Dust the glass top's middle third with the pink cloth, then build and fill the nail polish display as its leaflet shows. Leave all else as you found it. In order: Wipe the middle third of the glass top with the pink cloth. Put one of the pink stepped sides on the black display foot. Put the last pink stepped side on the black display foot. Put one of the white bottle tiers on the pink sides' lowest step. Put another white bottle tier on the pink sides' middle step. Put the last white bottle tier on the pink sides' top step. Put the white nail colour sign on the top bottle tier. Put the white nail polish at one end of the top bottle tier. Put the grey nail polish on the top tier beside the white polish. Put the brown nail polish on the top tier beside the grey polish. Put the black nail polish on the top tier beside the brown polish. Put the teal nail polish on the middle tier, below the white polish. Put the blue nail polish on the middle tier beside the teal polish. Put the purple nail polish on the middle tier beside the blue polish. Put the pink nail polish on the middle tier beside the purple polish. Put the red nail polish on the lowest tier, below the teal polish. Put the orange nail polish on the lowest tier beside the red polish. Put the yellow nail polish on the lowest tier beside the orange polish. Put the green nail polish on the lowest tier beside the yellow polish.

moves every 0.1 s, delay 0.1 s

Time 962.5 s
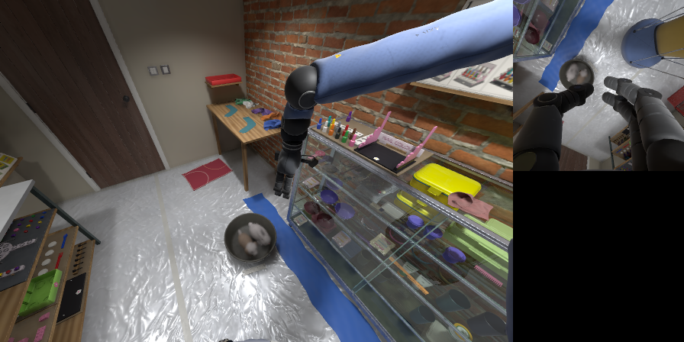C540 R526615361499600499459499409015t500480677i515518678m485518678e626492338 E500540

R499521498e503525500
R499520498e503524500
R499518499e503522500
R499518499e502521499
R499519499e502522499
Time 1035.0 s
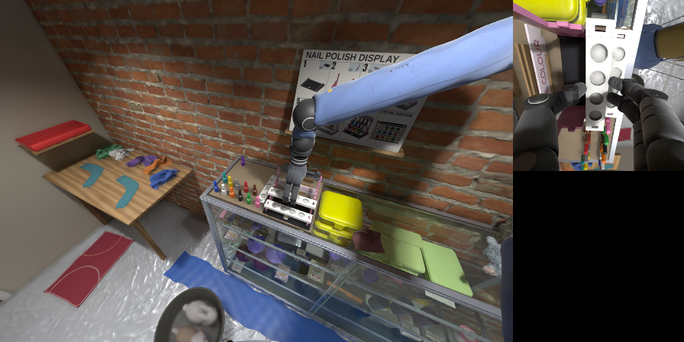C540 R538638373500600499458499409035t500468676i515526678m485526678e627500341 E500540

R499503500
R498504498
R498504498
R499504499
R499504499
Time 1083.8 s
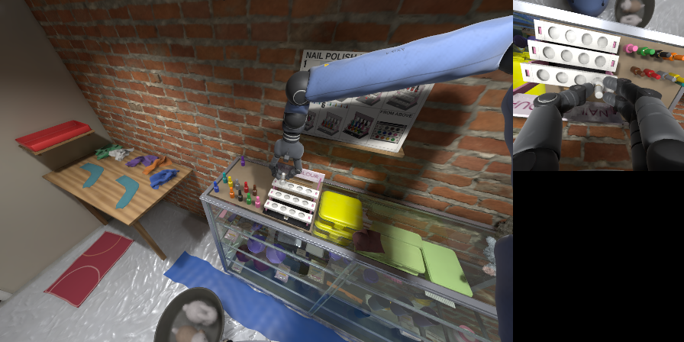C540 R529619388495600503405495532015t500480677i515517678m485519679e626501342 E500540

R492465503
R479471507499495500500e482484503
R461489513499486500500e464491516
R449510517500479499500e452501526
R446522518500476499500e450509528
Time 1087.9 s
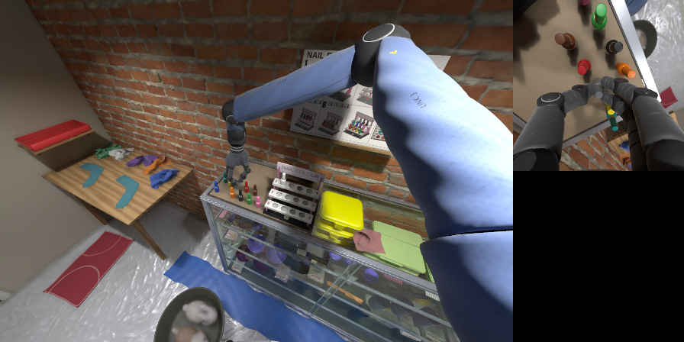C540 R477647406495600497414495450005t500485677i515511678m485514680e570514366 E500540

Rt500504498i500499498m500495497
Rt500508497i500498498m500493497
R498492498
R498481498m500493498
R501466497
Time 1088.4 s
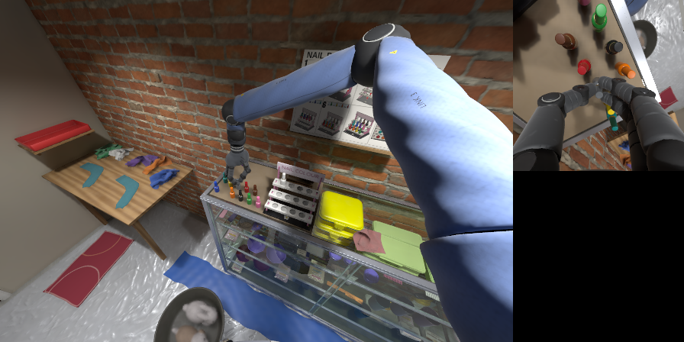C540 R476644406495600497414495450002t500486676i515508677m485514679e570512365 E500540

R505454493500503500500t500505498m500492497e510474490
R513450485500508500500
R522452475500514500500
R533463467500519499500
R539474461499523499500e549489484
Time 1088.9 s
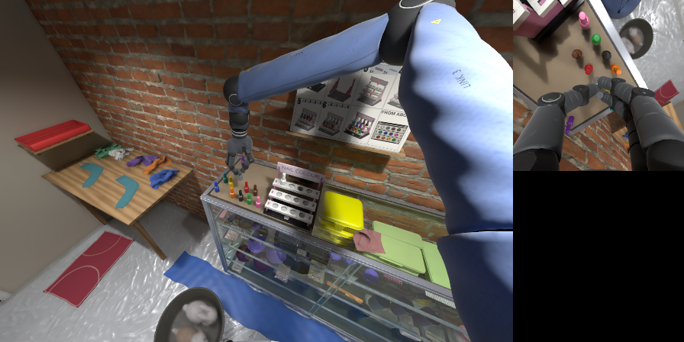C540 R484623399495600499407495463002t500486676i515507677m485514679e586498357 E500540

R542484457499525500500e551494483
R543487456499525500500e553497481
R545488458499526500500e554500479
R549488465498528499500e554502477
R553488479498530499500e554504475
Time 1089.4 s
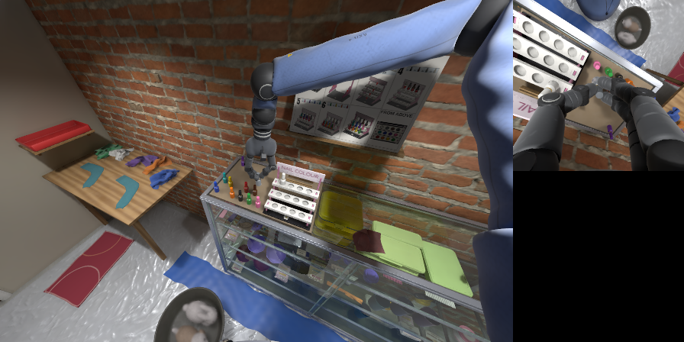C540 R507614378494600502400494508002t500486676i515507677m485514679e614496346 E500540

R557490498499530499500e551505474
R554494512499527500500e544508476
R548500520499523499500e535511482
R534509519499516499500e522513491
R518516513500508499500
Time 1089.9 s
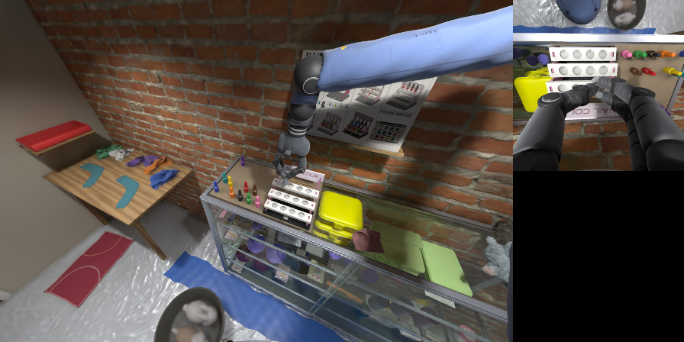C540 R534612382495600503415494553002t500486676i515507677m485514679e634500336 E500540

R505515506
R499507501
hold
hold
hold
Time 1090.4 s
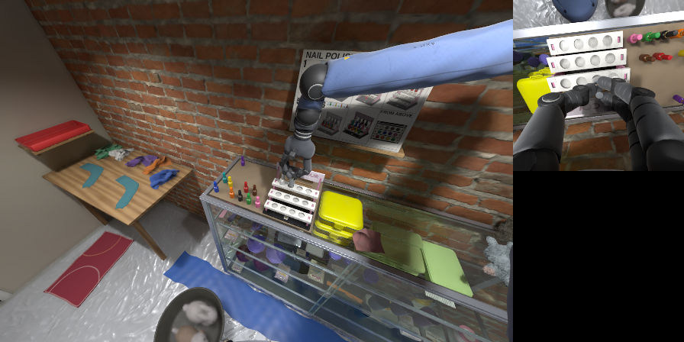C540 R538617384496600503417495556002t500486676i515507677m485514679e635502336 E500540

hold
hold
R498501499500501500500
R497503499
R497504500
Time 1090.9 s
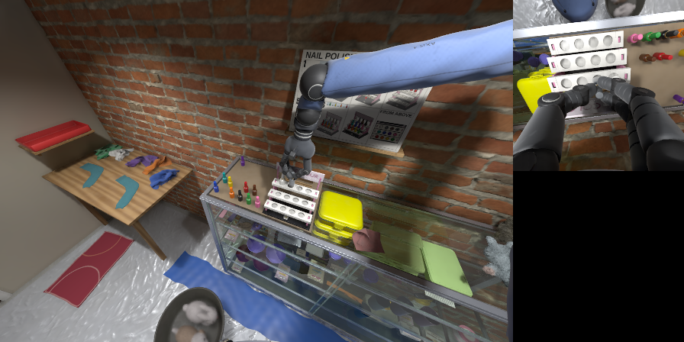C540 R538618384496600503418495557002t500486676i515507677m485514679e635503337 E500540

R498503500
R498503499
R499504499
R499504499
R499504499
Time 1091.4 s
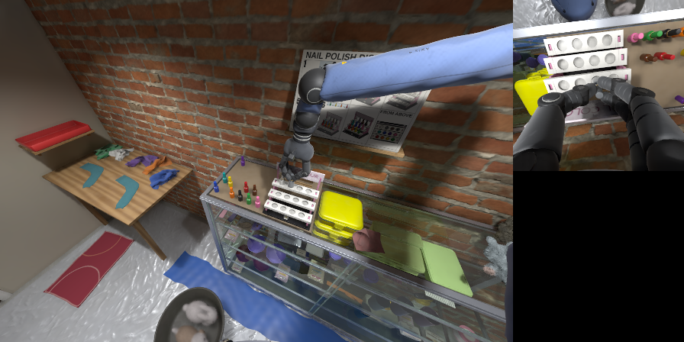C540 R537621385496600503418495557002t500486676i515507677m485514679e635505338 E500540

R498504498
R498505498
hold
R499498499
hold
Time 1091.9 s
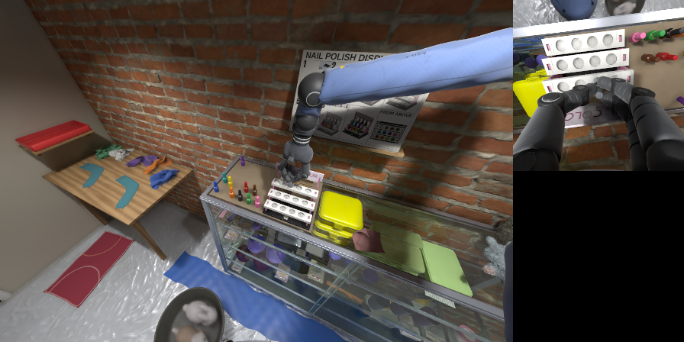C540 R537622385495600503418494557002t500486676i515507677m485514678e635506339 E500540

hold
hold
hold
hold
Rt500502500m500495499
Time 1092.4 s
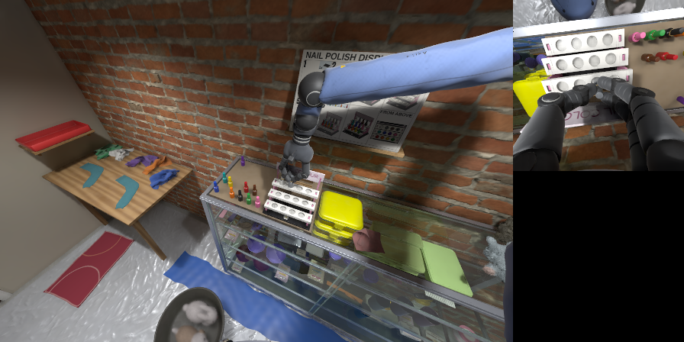C540 R537622385495600503418494557002t500486676i515507677m485514679e635505338 E500540

Rt500501500m500499500
Rt500499500i500502500m500501500
Rt500498499i500503500m500503499
Rt500496499i500505500m500504499
Rt500496500i500505500m500504500
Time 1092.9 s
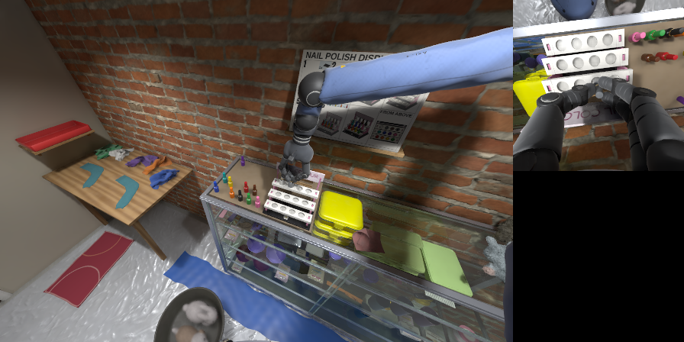C540 R537622385495600503418494557007t500484676i515510676m485517678e635505338 E500540

hold
Rt500499500
R499494498
R499484499
R497474498i500503501
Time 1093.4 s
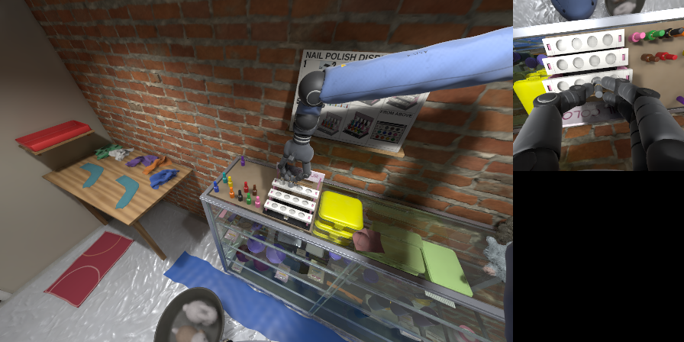C540 R537620385495600503418494557012t500481676i515513677m485519679e635504337 E500540

R492469496i500504501
R481478493t500499500m500500499e488487502
R464501489t500499501i500503501e474496516
R451522492m500499500e463508528
R448532501
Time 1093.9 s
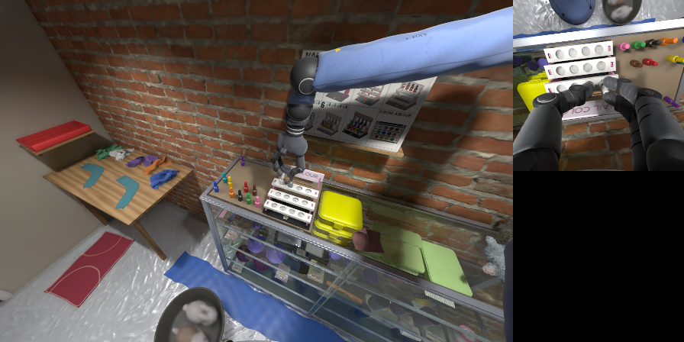C540 R524616382496600503418495557015t500480677i515518678m485519678e624500343 E500540

R451534512m500499500
R456534520
R461533523e460522526
R464531523
R469526518
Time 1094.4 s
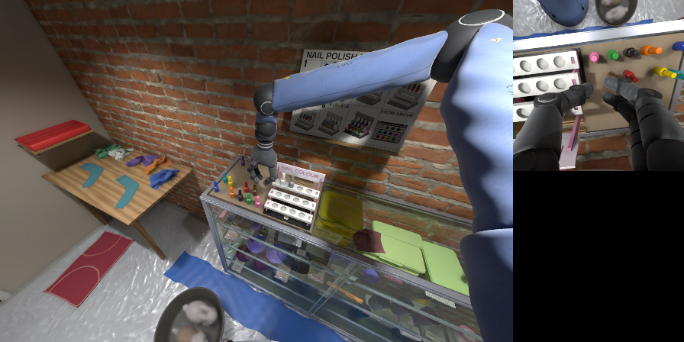C540 R502634392496600502418496557015t500480677i515518678m485518678e602511357 E500540

R480522511
R490515506
R497507502
hold
hold
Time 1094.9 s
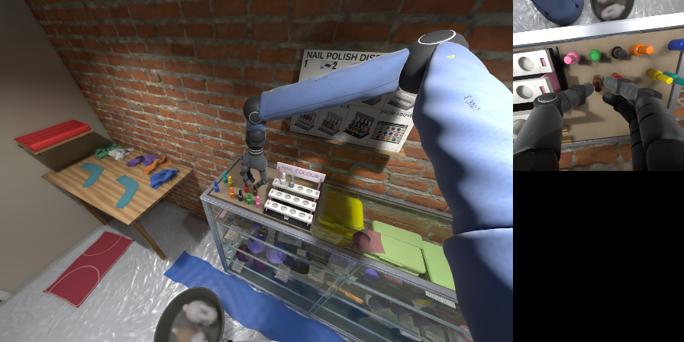C540 R497641395496600503418495557015t500480677i515518678m485518678e597516361 E500540

hold
R498505499
R498512498
R499515498e498508503
R499512499e497508503
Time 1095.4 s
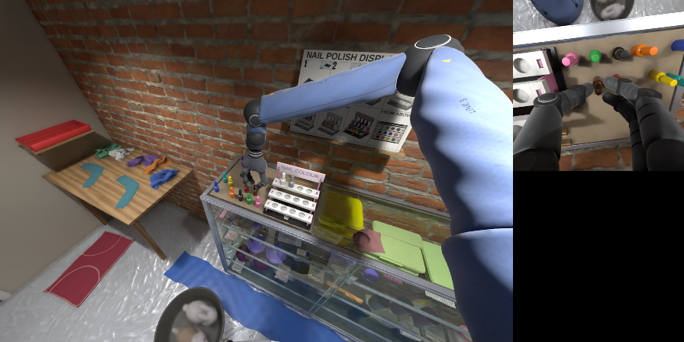C540 R497646395496600503418495557015t500480677i515518678m485518678e596519362 E500540

R499506499e499506502
R499501498
hold
hold
hold
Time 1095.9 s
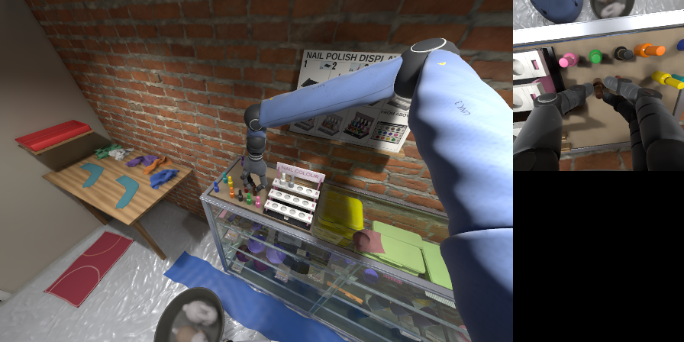C540 R497647395495600503418494557015t500480677i515518678m485518678e596520363 E500540

hold
Rt500506500i500495500m500495500
hold
Rt500506500i500495500m500495500
Rt500501500i500495500m500499500
R498493497i500495500
R497484494i500495500m500500499
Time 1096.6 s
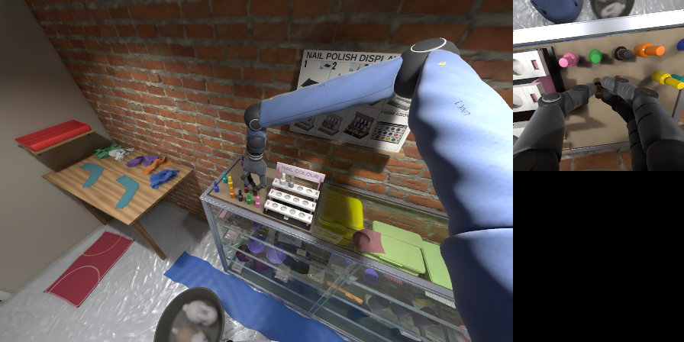C540 R497647395495600503418495557006t500485677i515512678m485516679e596519362 E500540

R497471488t500503499i500499500m500497499
R500459481t500506498i500499499m500495499
R510456474t500508497i500498498m500493498e517473485
R522460467e528473480
R533469462i500498499m500493497
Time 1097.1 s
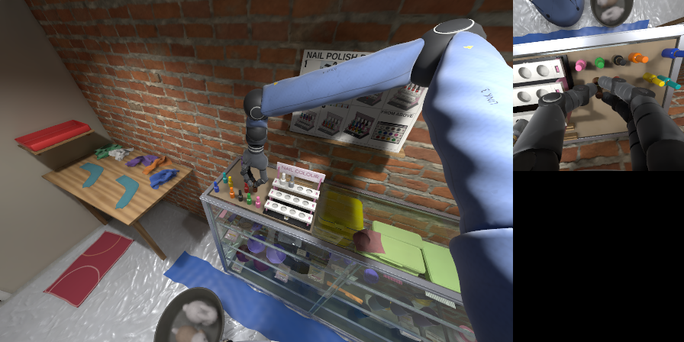C540 R499630386495600504418494557002t500487677i515508677m485515679e604507355 E500540

R541476462m500492497
R545482465
R548483469e550493470
R551485482e550494467
R552486499e547499468
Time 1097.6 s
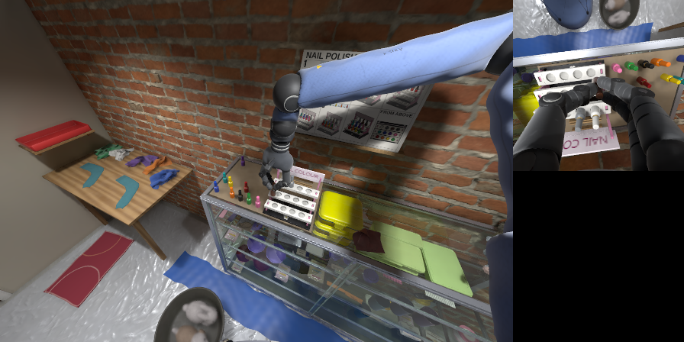C540 R525618369495600504418493556001t500487676i515506676m485515679e629502341 E500540

R551488514e541504471
R545490524e531505477
R535496524e521506485
R521504517
R509507509
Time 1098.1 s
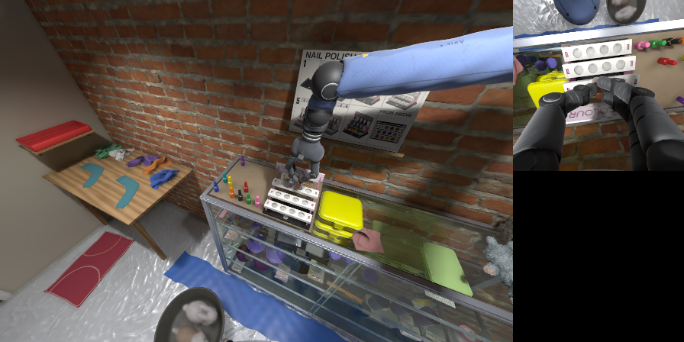C540 R545615379495600503418494557001t500487676i515506676m485515679e643504330 E500540

hold
hold
hold
hold
hold
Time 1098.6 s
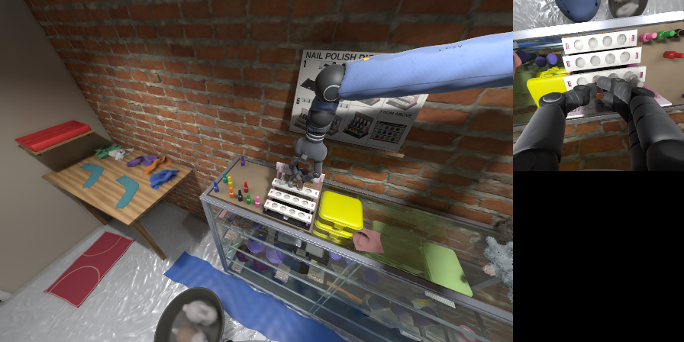C540 R547617380495600503418494557001t500487676i515506676m485515679e644504331 E500540

R499500499
R499501500
R498503500
R497504500
R497504499
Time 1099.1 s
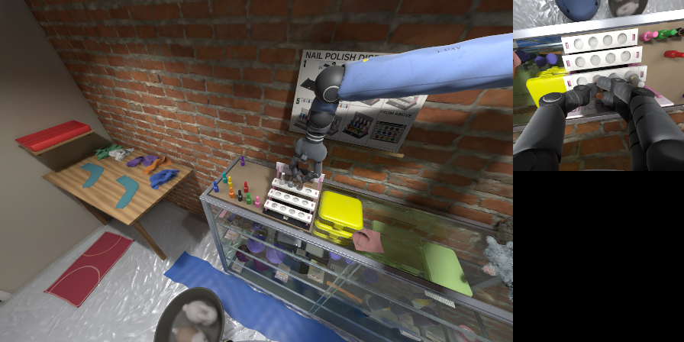C540 R547618380495600503418494557001t500487676i515506676m485515679e643505331 E500540

R498504499
R499504499
R499504499
R499504499
R499504498
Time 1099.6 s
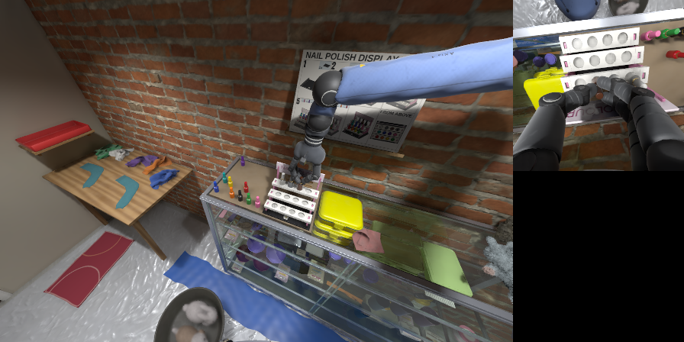C540 R546621381495600503418494557001t500487676i515506676m485515679e643507332 E500540

R499504498
R499498499
R499498499
hold
hold
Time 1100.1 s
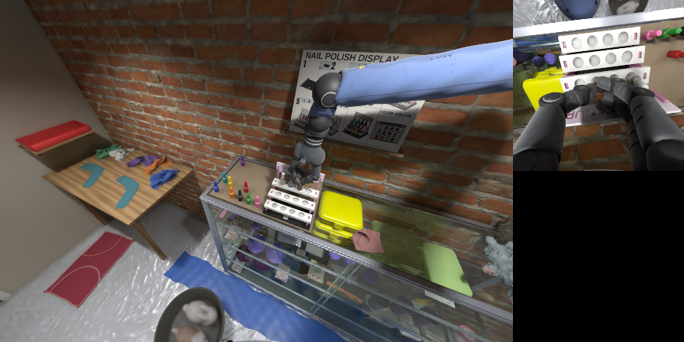C540 R547622381495600503418494557001t500487676i515506676m485515679e644508332 E500540

hold
hold
Rt500504499m500493498
Rt500502499m500497499
Rt500499500m500501500
Rt500498500i500502500m500502500
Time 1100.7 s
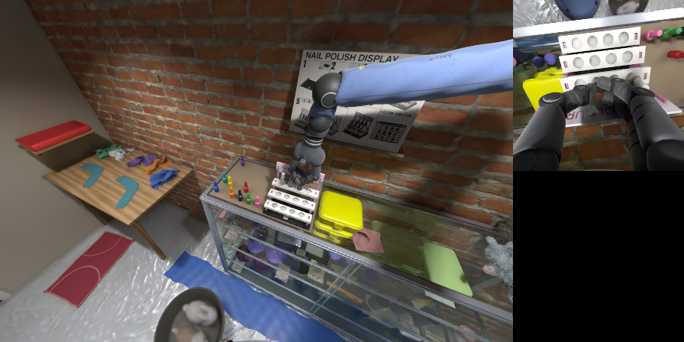C540 R547622381495600503418494557002t500487676i515506676m485516679e644508332 E500540

Rt500497500i500504500m500503500
Rt500496500i500505500m500504500
Rt500495500i500508501m500504500
Ri500508501
Ri500506501m500502499
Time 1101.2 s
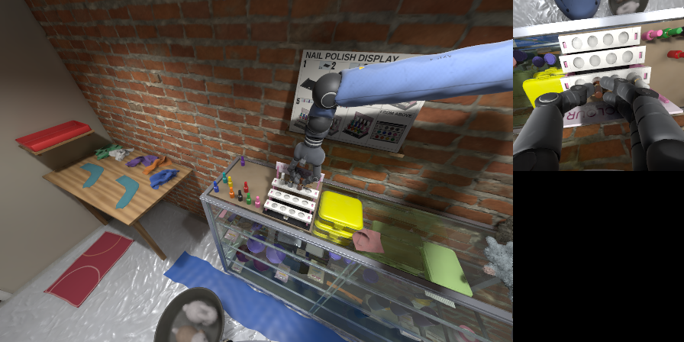C540 R546622381495600503418494557015t500481677i515515677m485521679e644508332 E500540

Ri500504501m500501499
hold
R498490498
R498479499
R493471500500498500500m500499500e493475493
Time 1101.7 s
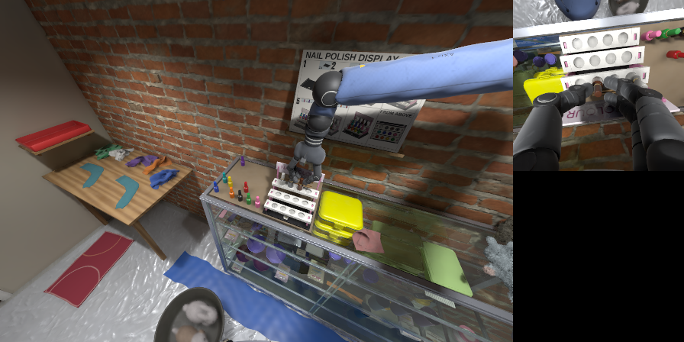C540 R546618380495600503418494557017t500480677i515518678m485521678e644506331 E500540

R485469500500494499500m500497500e484466496
R467484502500487499500e472476510
R450506504499480500500e461493526
R439521507499476500500
R437524507500474500500
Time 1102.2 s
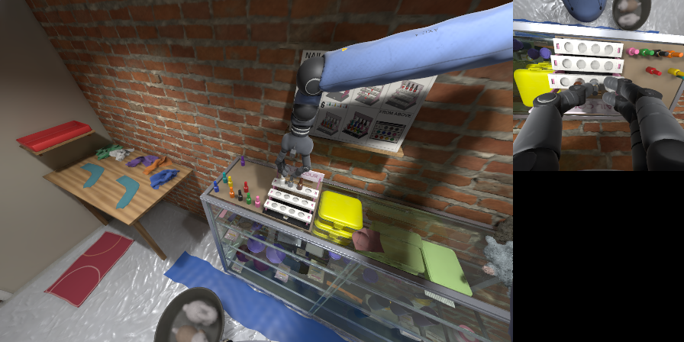C540 R528615383496600501406496533015t500480677i515518678m485518678e625496340 E500540

R438523506500474500500e449510534
R440522504501475501500e448509529
R440521503501475501500e447510527
R438522503501474501500e444513526
R441524505500476501500e448523526
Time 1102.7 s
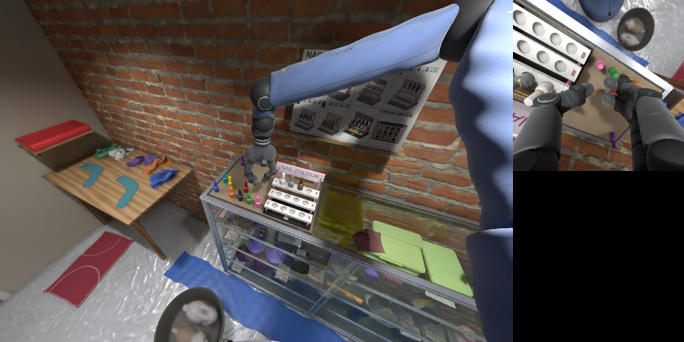C540 R496628386496600499401496486015t500480677i515518678m485518678e595500356 E500540

R448527505500479501500
R466527504501486501500
R485525501501493501500
R497517498501498501500
hold
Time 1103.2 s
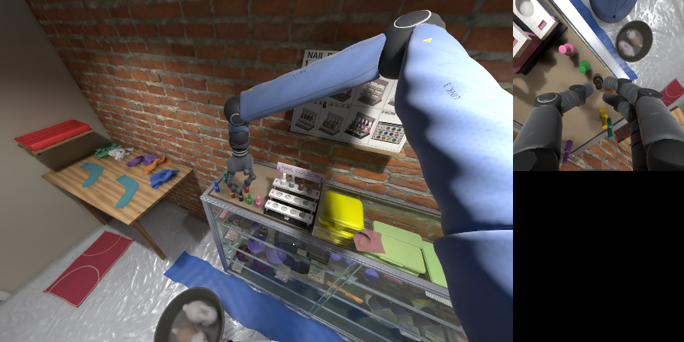C540 R482641387496600497407495465015t500480677i515518678m485518678e581510363 E500540

hold
hold
R497505499
R497512500
R498514499
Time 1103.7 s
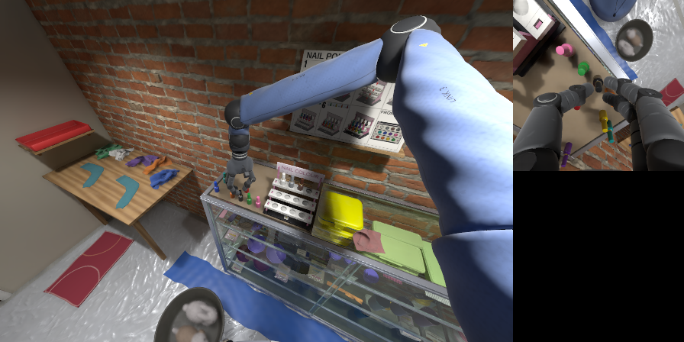C540 R481644387495600498406495465015t500480677i515518678m485518678e581512364 E500540

R498512498
R499506498
hold
hold
R498499498
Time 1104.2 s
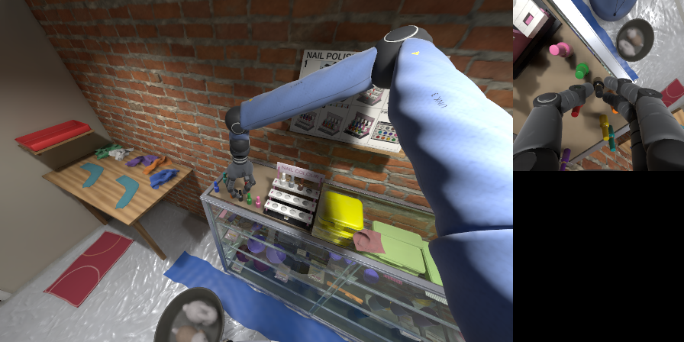C540 R481647387495600498406495465015t500480677i515518678m485518678e580515365 E500540

hold
hold
Rt500505500i500496500m500496500
hold
Rt500505500i500496500m500496500
Rt500505500i500496500m500496500
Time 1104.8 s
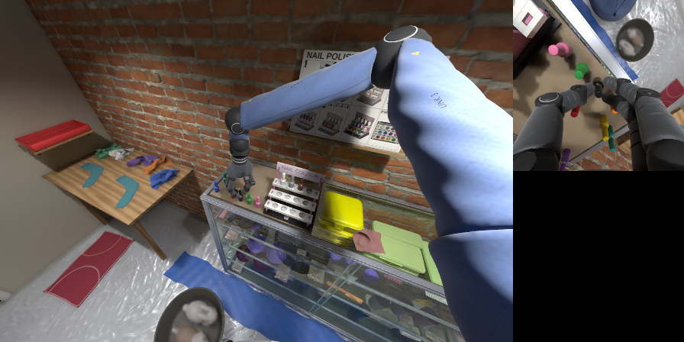C540 R481647387495600498406495465008t500484677i515514678m485515678e580515365 E500540

Rt500500499i500496500m500501500
Rt500499500i500496500
R499493499i500495500e501497499
R499483499i500495500e502489496
R501468498501501500500t500503499i500499499m500497499e507480492
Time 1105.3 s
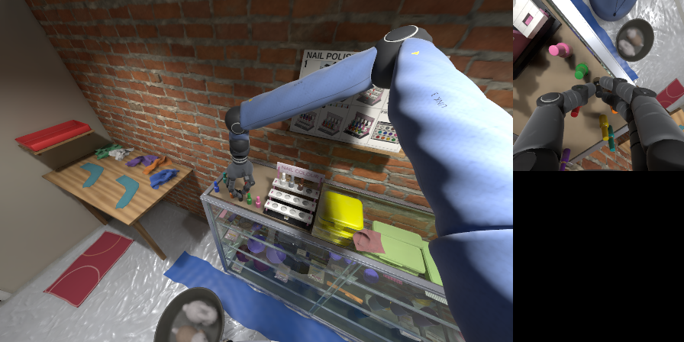C540 R481644387495600498406495465006t500484677i515508678m485516678e581512364 E500540

R504456495501502500500t500507498i500498499m500495499e512475489
R513450490500505500500t500505500i500499500m500495500e522473486
R525453484499510500500t500504501e533474482
R536462477499514500500t500503501m500497501
R545474472499517500500m500496500
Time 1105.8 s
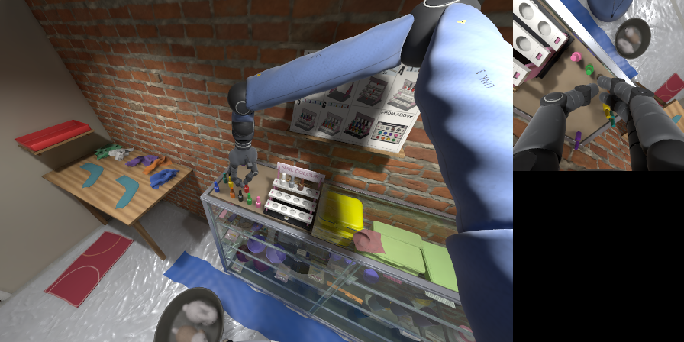C540 R489624382494600499403494475000t500490677i515507678m485512678e595498355 E500540

R549483469499518500500m500495500
R550487469499519499500t500503498i500498499m500498499e551497477
R551489469499520499500t500506497i500495498m500497498e551496473
R551489470499520499500
R553490477499520499500t500505498
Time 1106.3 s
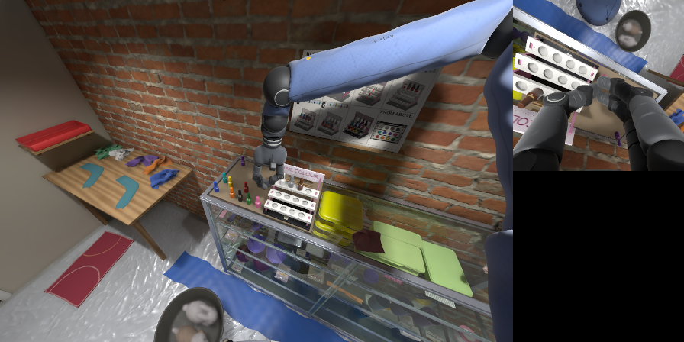C540 R515615367494600502401494509000t500493676i515506677m485507677e623496341 E500540

R556490489499521499500e554506466
R557492503499522499500e550507466
R556493516499521499500e543509469
R549496523499519499500e535511475
R543503524499516499500e527514482
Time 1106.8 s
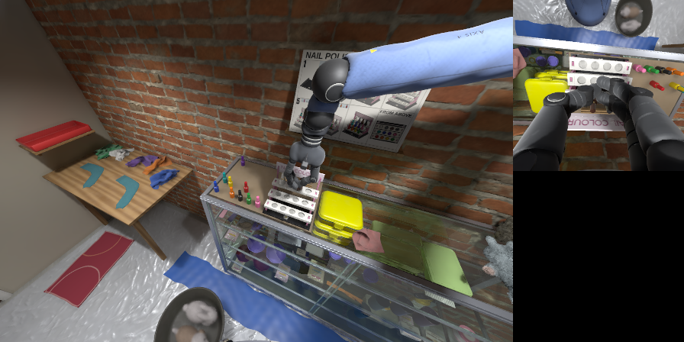C540 R546611370494600503412494548000t500494675i515506677m485507677e647500325 E500540

R531511520500511499500e518514490
R516517512500506499500
R505515504
R500507500
hold
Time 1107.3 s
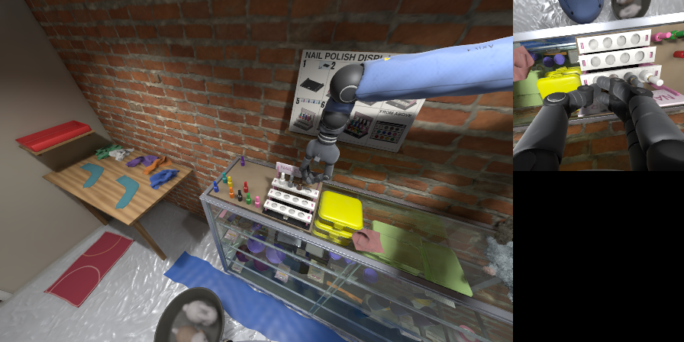C540 R556617376495600502418495557000t500494675i515506677m485507677e651505323 E500540

hold
R499499499
R497494499t500503499i500498499m500499500
R492484498500498500500t500496500i500504500m500504500
R479485495500494500500t500489501i500510501m500509501
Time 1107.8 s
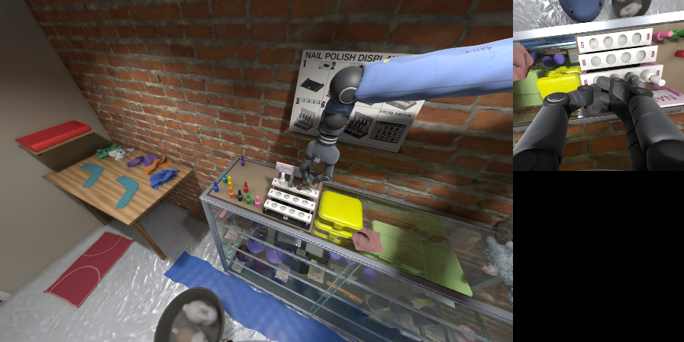C540 R555615375495600503417494556000t500493676i515507677m485508677e651503323 E500540

R461497491501488500500t500487501i500512501m500511501e476493519
R447511490500483499500m500508501e464496531
R440517492500481499500i500505500e458500536
R440519498500481500500e456505536
R441519504500481501500e454507535
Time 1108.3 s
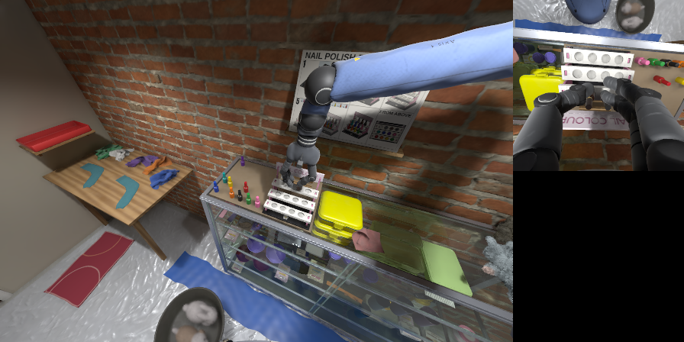C540 R532619372496600502406496533015t500480677i515518678m485518678e630500339 E500540

R442520510500480501500e450511535
R444520515500480501500e450512532
R444521518501481501500e448513529
R443521519501481501500e446513527
R444520518501482501500e447514524
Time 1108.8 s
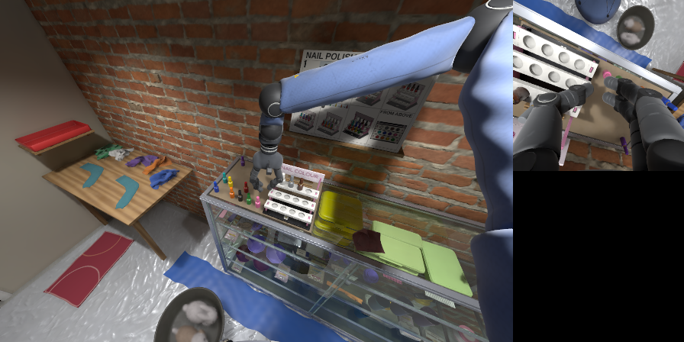C540 R503630379496600500400496498015t500480677i515518678m485518678e600505356 E500540

R448518517501483501500e452512519
R459518514501486501500
R474516509501491501500
R488512504501495501500
R496505501
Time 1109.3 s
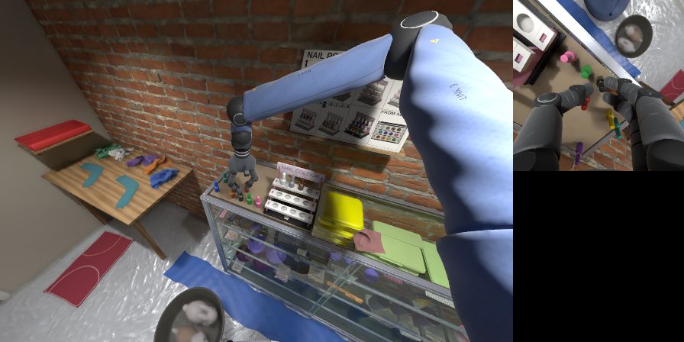C540 R483640387495600498404495474015t500480677i515518678m485518678e583511363 E500540

hold
hold
hold
R498505499
R498511499
